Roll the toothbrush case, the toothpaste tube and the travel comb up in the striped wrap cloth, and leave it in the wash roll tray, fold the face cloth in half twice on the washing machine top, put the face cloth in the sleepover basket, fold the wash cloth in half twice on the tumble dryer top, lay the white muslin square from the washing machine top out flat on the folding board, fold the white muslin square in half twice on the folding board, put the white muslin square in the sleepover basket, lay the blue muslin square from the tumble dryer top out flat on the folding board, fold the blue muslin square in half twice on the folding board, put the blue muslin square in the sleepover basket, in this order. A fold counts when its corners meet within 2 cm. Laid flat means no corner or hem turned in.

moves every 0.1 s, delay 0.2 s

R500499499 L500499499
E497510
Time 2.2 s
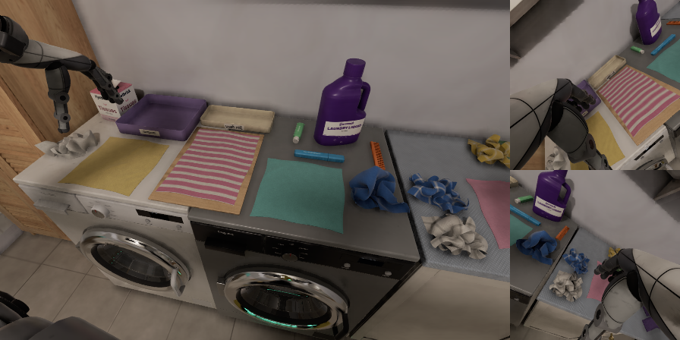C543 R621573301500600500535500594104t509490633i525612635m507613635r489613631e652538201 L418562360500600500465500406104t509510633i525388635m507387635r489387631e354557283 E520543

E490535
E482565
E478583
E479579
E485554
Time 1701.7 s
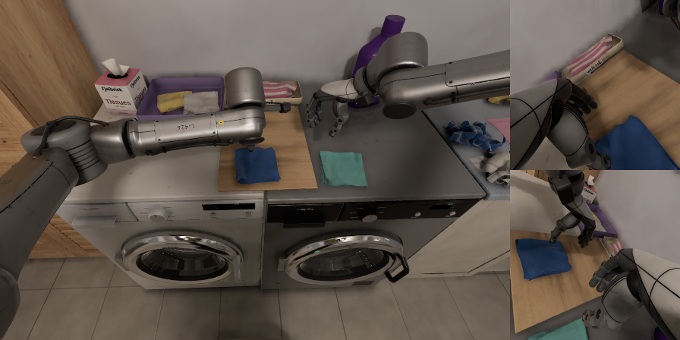C549 R544601375500600500432499573040t514523634i525579635m507579635r489579632e624518302 L498618385500600497502497400079t511496634i524401635m506401635r489400631e416576326 E500549

L501507502t501493500i500505500m500506500r500510500
L501507502500499500500t501495500i500505500m500505500r500511500
L501507502t501494500i500508500m500507500r500511500
L501506502500499499500t501492500i500509500m500509500r500505500
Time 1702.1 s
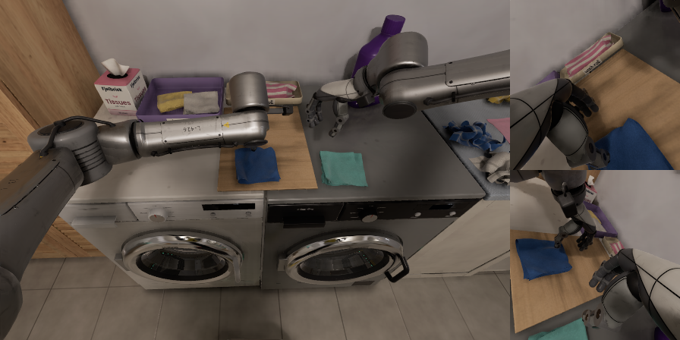C549 R544601375500600500432499573040t514523634i525579635m507579635r489579632e624518302 L500621387500600498504498400064t512489634i524409635m506409635r489410631e418577326 E500549

L501507501t502490500i500510500m500510500r500505500
L500508500t501491500i500505500m500505500r500505500
L499510499t500497500i500505500m500505500r500505500
L498511498t500498500m500504500r500504500
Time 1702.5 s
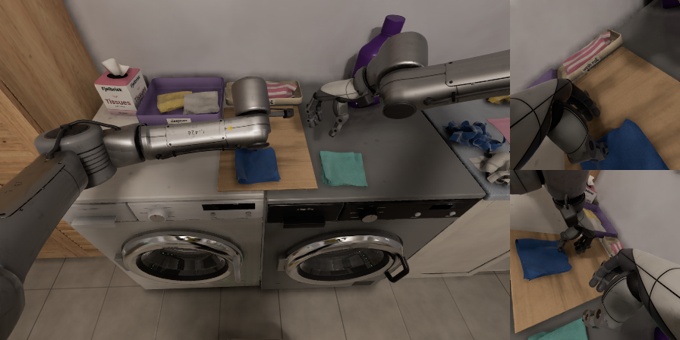C549 R544601375500600500432499573040t514523634i525579635m507579635r489579632e624518302 L501624388501600497505497400043t514479634i524420635m506420635r489419632e420579326 E500549

L499509498t500498500
Lt500496500i500502500m501500500r500504500
Lt500501500i501501500m500501500r500501500
Lt500501500m501500500
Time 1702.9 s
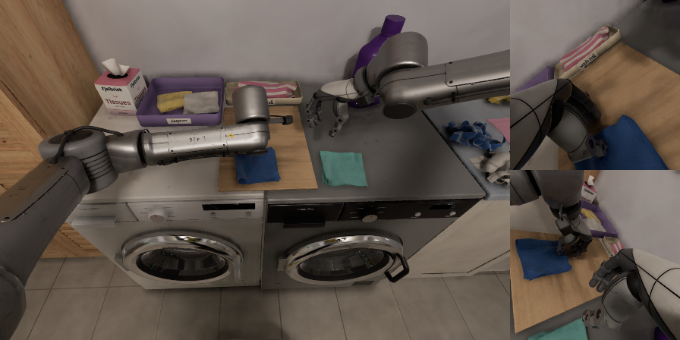C549 R544601375500600500432499573040t514523634i525579635m507579635r489579632e624518302 L500629388501600497505497400036t514476634i524424635m506424635r489424631e420581325 E500549

Lt500494499i500504499m500502499r500502500
Lt500499500i500499500m500501500r500499500
Lt500499500i500501500r500501500
L498499499i500498501m500499501r500498500
Li500499500
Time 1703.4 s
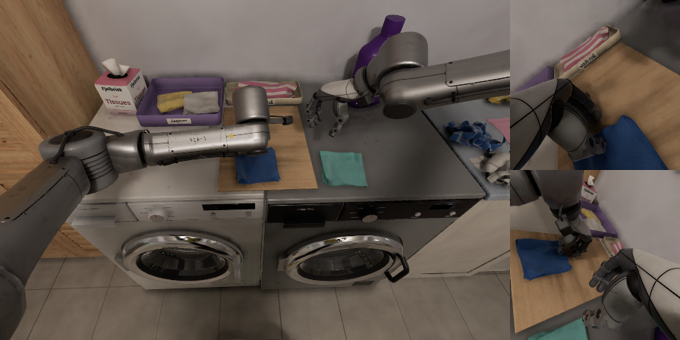C549 R544601375500600500432499573040t514523634i525579635m507579635r489579632e624518302 L500628388501600497505497400031t515472633i525427635m507425635r489426631e420581325 E500549

hold
hold
hold
L499501499
L499503499
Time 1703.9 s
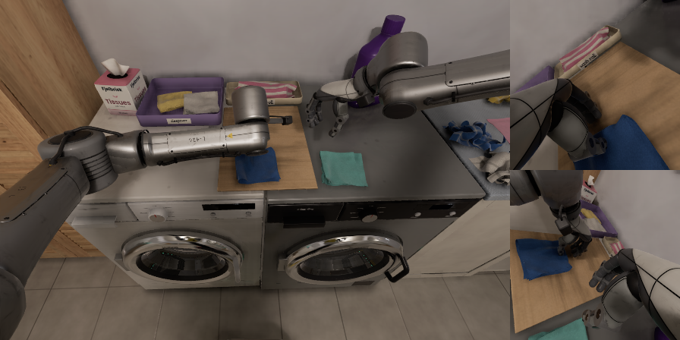C549 R544601375500600500432499573040t514523634i525579635m507579635r489579632e624518302 L500628388501600497505497400033t515474634i525424635m507424636r489424632e420581325 E500549

L499504499
L499504499
L499503498
L499503498t500501501
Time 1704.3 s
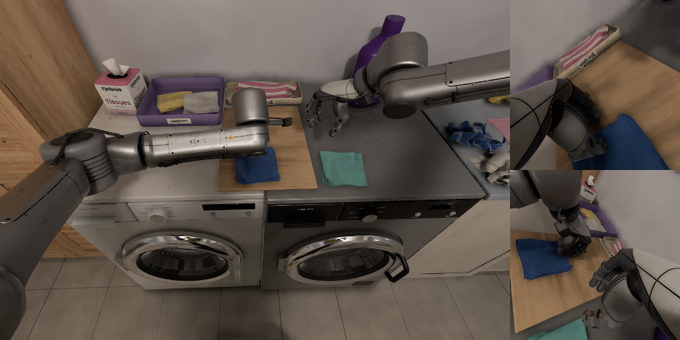C549 R544601375500600500432499573040t514523634i525579635m507579635r489579632e624518302 L500630388501600497505497400034t515474634i525424635m507424636r489424632e420582325 E500549

hold
hold
Lm500501500
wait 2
Lt500499500r500502500
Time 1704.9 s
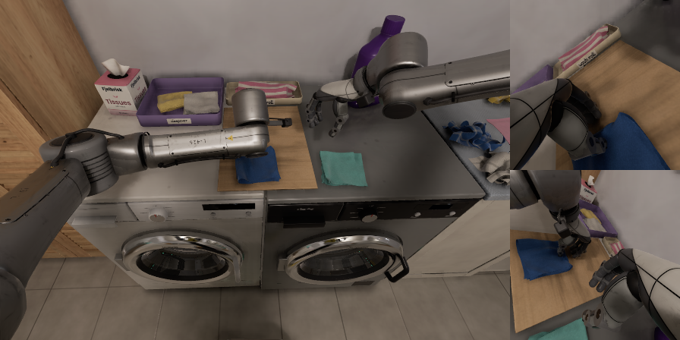C549 R544601375500600500432499573040t514523634i525579635m507579635r489579632e624518302 L500630388501600497505497400033t515474634i525424635m507424635r489424632e420582325 E500549

L499502497t500495499i500502500m500501500r500505500
Lt501490498i499505499m500503499r500505500
L500502497t501484496i499509498m500505499
L500502496t501487497r500502500
Lt500487496i500507498m500504499r500502500
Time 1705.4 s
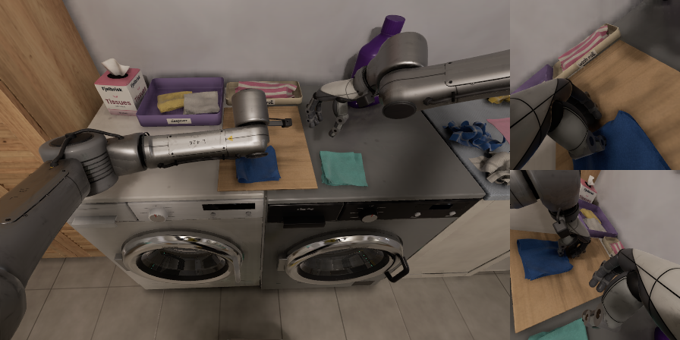C549 R544601375500600500432499573040t514523634i525579635m507579635r489579632e624518302 L500630388501600497505497400025t516468633i525428635m507426635r489429632e420582325 E500549

L499501497t499495499i500503500r500503500
L499501496501500500500t499493498i500504499m500504499r500503500
L499501496t499495499i499504500m500504500
L499502496t499494498i499505499m500504500r500503500
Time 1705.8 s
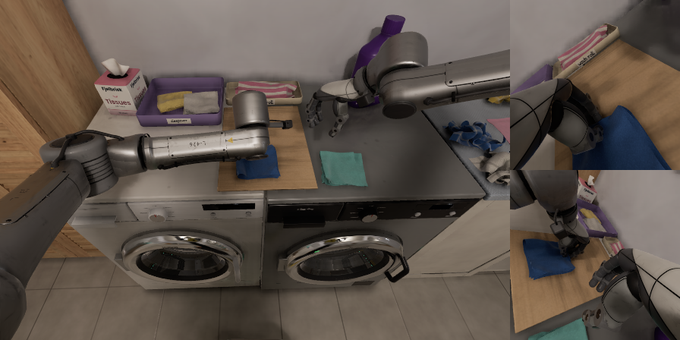C549 R544601375500600500432499573040t514523634i525579635m507579635r489579632e624518302 L500631387501600498505498400006t518455630i524435633m507431633r489432632e420583325 E500549

Lt499495499
Lt499498500i500503500r500503500
L499502498t498501501i500501500
Lt498504502i500500501m500500501r500502500
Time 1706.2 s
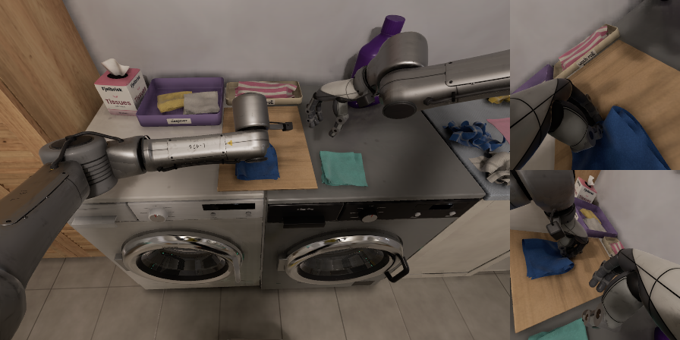C549 R544601375500600500432499573040t514523634i525579635m507579635r489579632e624518302 L500631386501600499505499400000t518452630i524437633m507435633r489435632e419583324 E500549

Lt498505502i501499501r500502500
Lt498506502i501498501
Lt498506502r500502500
Lt498506502
Lt498507502m500499501
Li500497501
hold
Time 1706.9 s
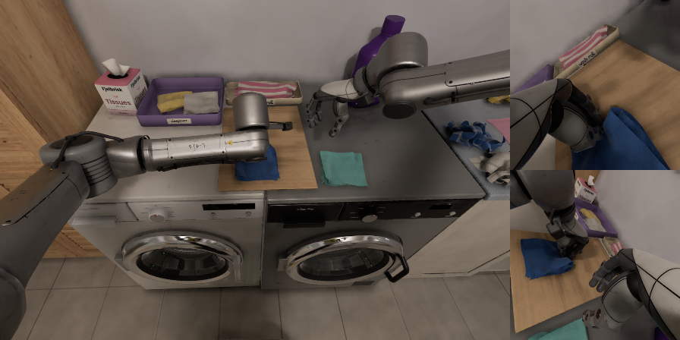C549 R544601375500600500432499573040t514523634i525579635m507579635r489579632e624518302 L500630386501600499505499400004t518456632i524437634m507435634r489439632e419583324 E500549

Lt498508502i500496501m500497501r500496500
L499503497500500500500t498511502i501495501m500496501r500492500
Lt498511502i501494501m500495501r500492500
L499503497501500500500t498511502m500496501
L499503497t498510502i500496501m500496501
L499503497t498510502r500499500
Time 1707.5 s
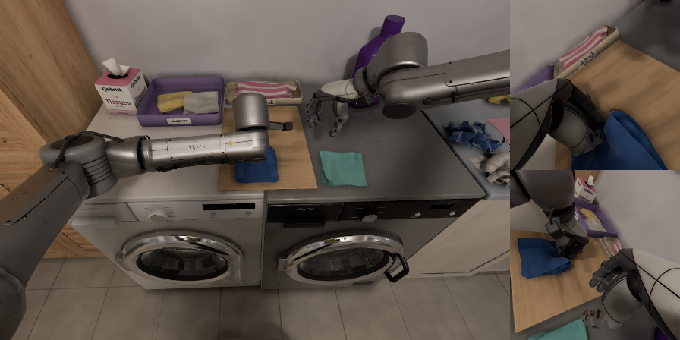C549 R544601375500600500432499573040t514523634i525579635m507579635r489579632e624518302 L500630386501600499505499400013t517462633i525433635m506433635r489432632e419583324 E500549

Lt498511502i500498500
Lt498510502
L498503498t498510502m500499500
Li500501500m500500499
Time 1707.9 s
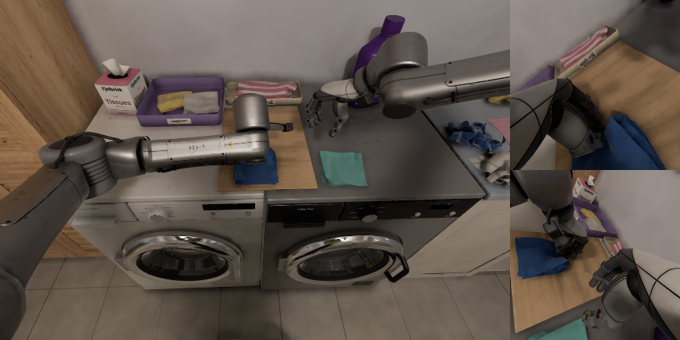C549 R544601375500600500432499573040t514523634i525579635m507579635r489579632e624518302 L500630386501600500505500400021t516466633i525429636m506429636r489430632e419584324 E500549

Lm500501500
L499503498m500501500
Li500501500
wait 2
L499496498t499507502i500499500r500499500
L499492497t498509501i500497500m500498500r500497500
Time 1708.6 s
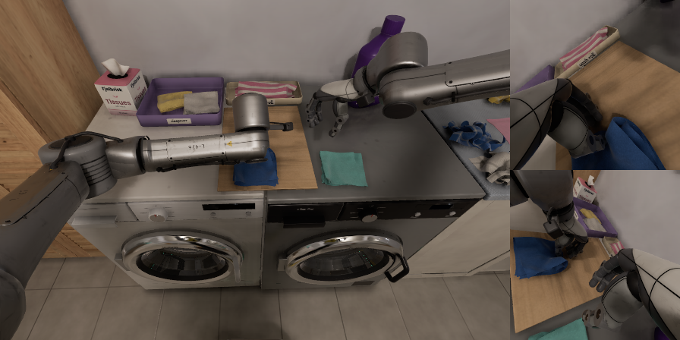C549 R544601375500600500432499573040t514523634i525579635m507579635r489579632e624518302 L500630386501600500505500400024t515470634i525430635m506430635r489430632e419583324 E500549

L499489496
L499487495500501501500t501497499i500499500m500499500r500499500
L499486496499501501500t501496499i500498500m500497500r500498500
L500487497499500500500i500498500
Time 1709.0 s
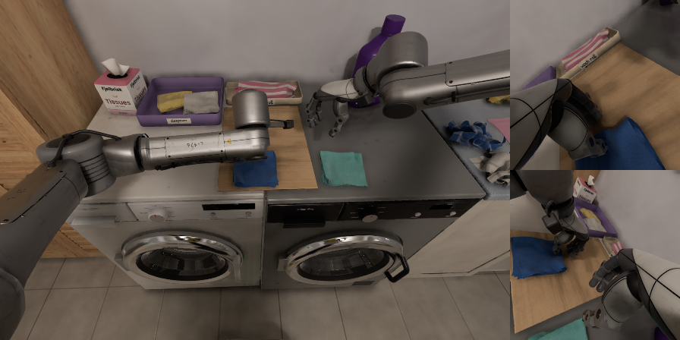C549 R544601375500600500432500573040t514523634i525579635m507579635r489579632e624518302 L500627384500600500505500400034t514478635i525428635m506428635r489427632e419583324 E500549

L500491498
hold
hold
hold
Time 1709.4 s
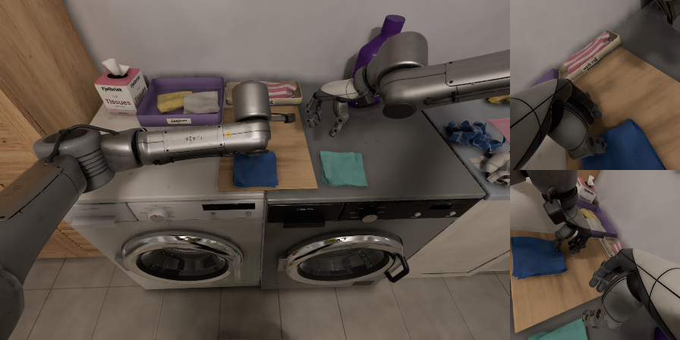C549 R544601375500600500432499573040t514523634i525579635m507579635r489579632e624518302 L500623384500600499504499400032t515474634i525426635m507425635r489425632e418580325 E500549

L499503499501501500500i500499500r500499500
L499507499502502500500m500499500
L498509499502502500500r500499500
L498508500502502500500
L498508499502501500500
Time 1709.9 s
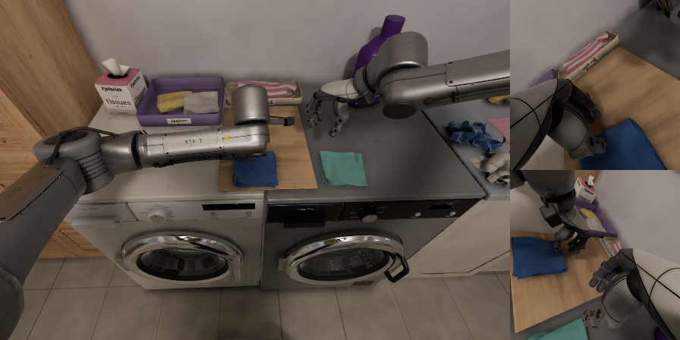C549 R544601375500600500432499573040t514523634i525579635m507579635r489579632e624518302 L500625384500600500503500400033t515474634i525425635m507425636r489424632e418581325 E500549

L499508498502500500500t500501500
L499505498
L499501499
hold
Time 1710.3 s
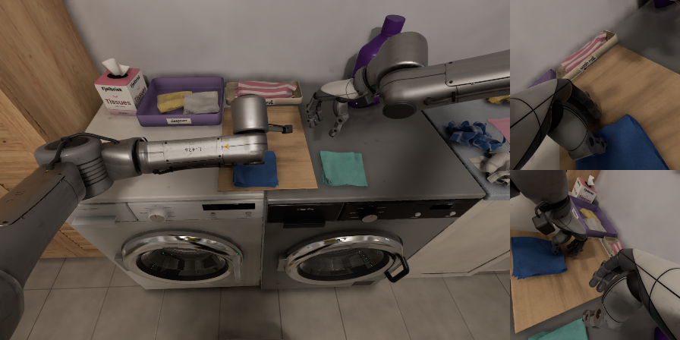C549 R544601375500600500432499573040t514523634i525579635m507579635r489579632e624518302 L500628384500600503501503400033t514474634i525425635m507424636r489424632e417584324 E500549

hold
L499500499
L499501499
L499502499
L500503499
L500503499
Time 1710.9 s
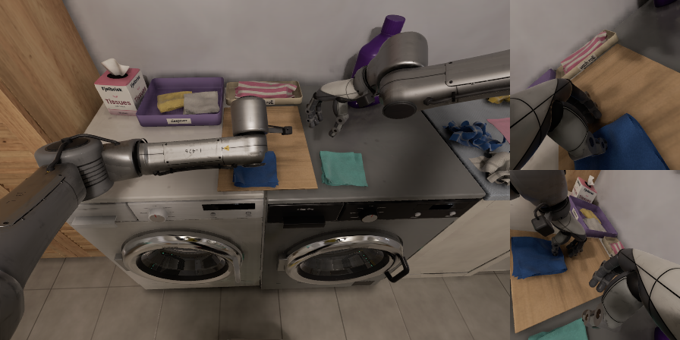C549 R544601375500600500432499573040t514523634i525579635m507579635r489579632e624518302 L500629384500600503502503400034t514474634i525425635m507424636r489424632e417584323 E500549

L499503499
hold
L499502499
L499501499
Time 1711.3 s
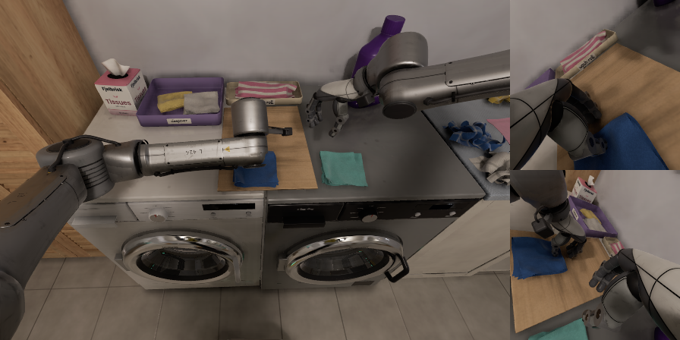C549 R544601375500600500432499573040t514523634i525579635m507579635r489579632e624518302 L500630384500600503501503400034t514474634i525425635m507424636r489424632e418585324 E500549

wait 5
L499502499501500500500t500498500i500501500m500501500r500503500
L499502498t501493498i499504499m500502499r500506500
L499501497t500497500i500503500m500503500r500502500
L499501497501500499500t500495499m500502499r500503500
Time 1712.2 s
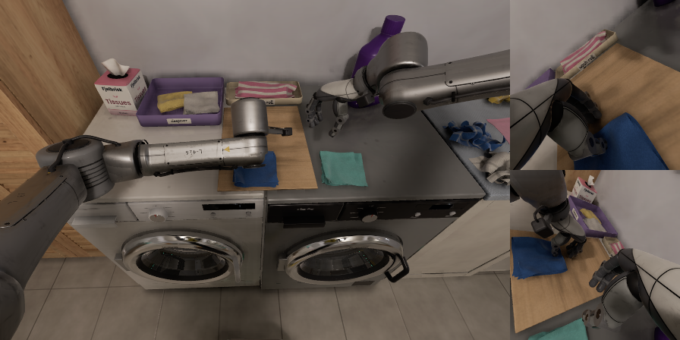C549 R544601375500600500432499573040t514523634i525579635m507579635r489579632e624518302 L500630384500600503501503400033t515474634i525425635m507425635r489426632e418585323 E500549

L499501497t500502501i500499501m500500501r500500499
L499501497501500500500t500499500i500501500m500502500
L499501497t500497500i500503499m500501500r500503500
L499501497t500501501i500502500r500501500
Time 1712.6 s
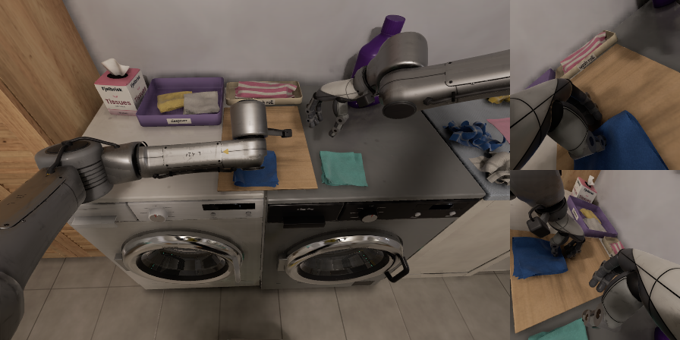C549 R544601375500600500432499573040t514523634i525579635m507579635r489579632e624518302 L500630383500600504501504400027t515470634i525427636m507427635r489429631e417585323 E500549

L499501497501500500500t500499501i500504500m500504500r500502500
L499501497t500499500i500501500m500501500r500503500
L499502497t500492498i499504499m500503499r500504500
Lt500500501i500501500m500502500r500501500
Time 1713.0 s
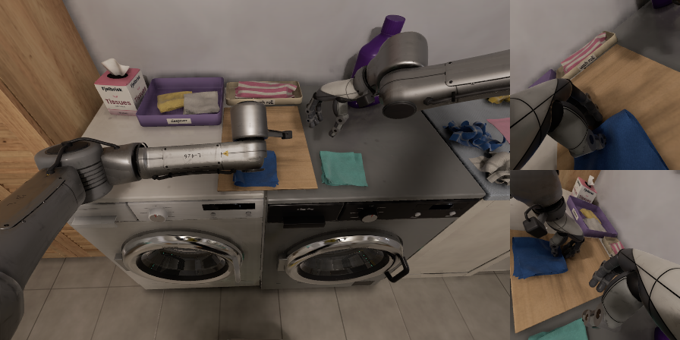C549 R544601375500600500432499573040t514523634i525579635m507579635r489579632e624518302 L500630383500600505501505400021t516467634i525431635m506430635r489431631e417586323 E500549

L499501498t500497500i500502500m500501500r500502500
Lt499503501i501499501r500498500
Lm500501500
Lt499504501
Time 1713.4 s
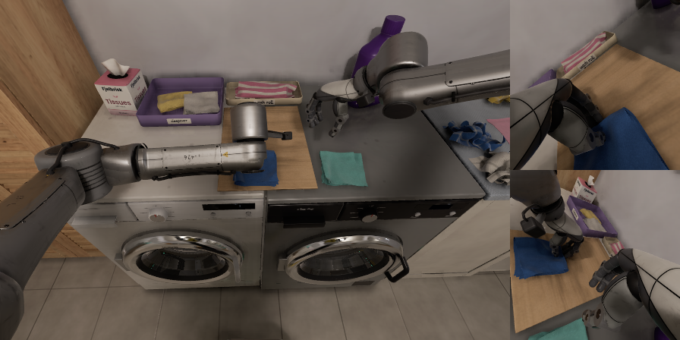C549 R544601375500600500432499573040t514523634i525579635m507579635r489579632e624518302 L500630382500600505501505400015t516463634i525433635m506432635r489434631e416586323 E500549

Lt499504501
Lt500501501i500502500m500502501r500502500
L499501497501500500500t500498500i499504499m500501500r500505500
L499501496t500501501i500503500r500501500
L499502496501500500500t500501500i500501500m500501500r500502500
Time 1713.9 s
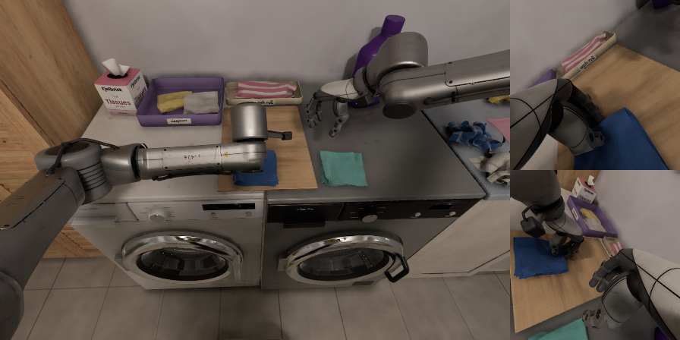C549 R544601375500600500432499573040t514523634i525579635m507579635r489579632e624518302 L500630382500600505501505400014t516464634i525433636m506433636r489433631e416586323 E500549

L500502496t500496499i500503499m500502500r500505500
L500501496501500500500t501489496i499508497m500505498
Lt501484494i498510496m500506497
L499501498t501487495m500505498
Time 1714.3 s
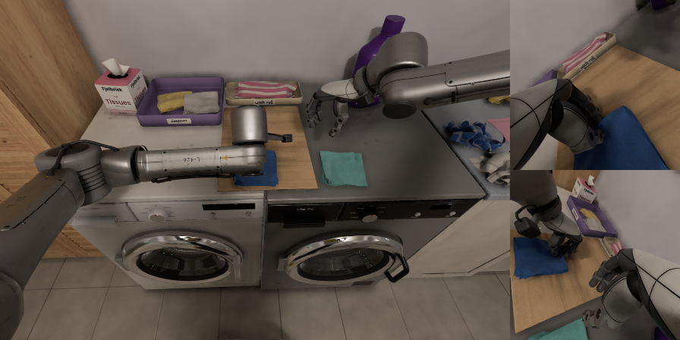C549 R544601375500600500432499573040t514523634i525579635m507579635r489579632e624518302 L500630381500600506501506400007t517459633i525437635m506435635r489438631e416586322 E500549

Lt500490496
Lt500490496r500501500
Lt500490496i499507498
Lt500491497
Lt500491497m500501500r500501500
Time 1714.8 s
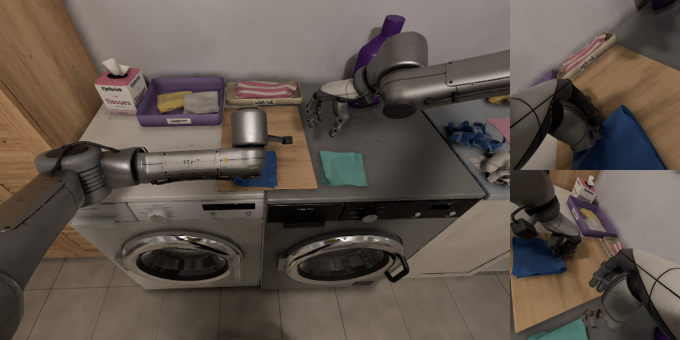C549 R544601375500600500432499573040t514523634i525579635m507579635r489579632e624518302 L500630381500600507501507400000t518454631i524439634m506440633r489441631e416587322 E500549

Lt500492497
Lt500490496i499508498m500502500r500501500
L499499498t500489496r500501500
Lt500488496i499509497
L499499498t501488496m500502500r500501500
Lt501488495i499510496m500503499r500502500
Lt501488495
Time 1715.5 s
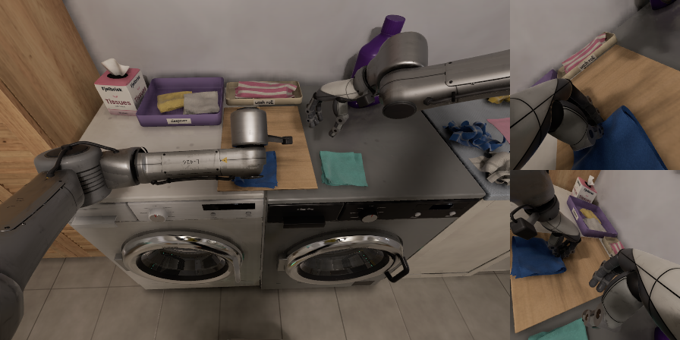C549 R544601375500600500432499573040t514523634i525579635m507579635r489579632e624518302 L500630381500600507501507400000t518454632i524439635m507441634r489442631e416587322 E500549

Lt501487495
Lt501487495
Lt501487495
Lt501487495
L499496499t501487495
L500489499499500499500t501487495
L500483499497500499500t501488495
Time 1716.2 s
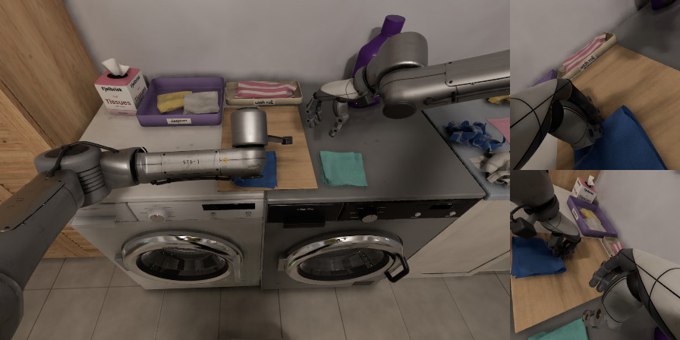C549 R544601375500600500432499573040t514523634i525579635m507579635r489579632e624518302 L500630380500600507501507400000t518453632i524439635m507441634r489444631e416587322 E500549

L499481499497500500500t501488495
L499481499497499500500t501487495
L498481499497499500500t501487495
L498480499497499500500t501487495
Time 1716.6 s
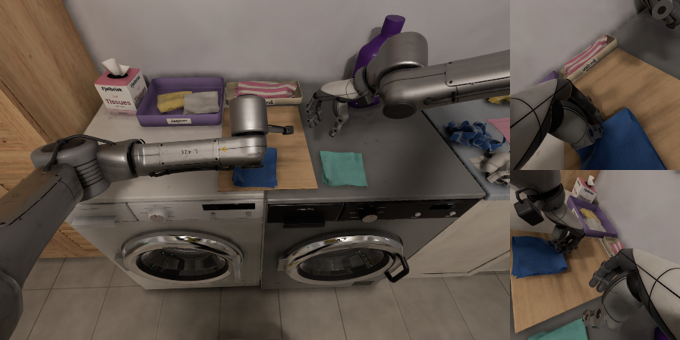C549 R544601375500600500432499573040t514523634i525579635m507579635r489579632e624518302 L500624380500600504501504400000t518453632i525439635m507441634r489444631e416584323 E500549

L498481499497499500500t501488495
L498481498496499500500t501488495i498511496m499504499e501487505
L498480498496499500500t501487495e500486505
L497480499497499500500t501487495e501486505
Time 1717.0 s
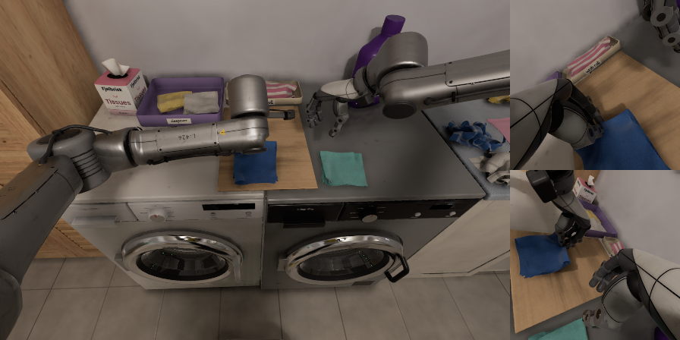C549 R544601375500600500432499573040t514523634i525579635m507579635r489579632e624518302 L500616380501600499503499400000t518453632i525439635m507441634r489444631e417580325 E500549

L497481499498499500500t501487495i499512496r500501500
L496481499498499500500t501487495
L496482499498499500500t501487495
L496481499498499500500t501486494m500504498r500501500
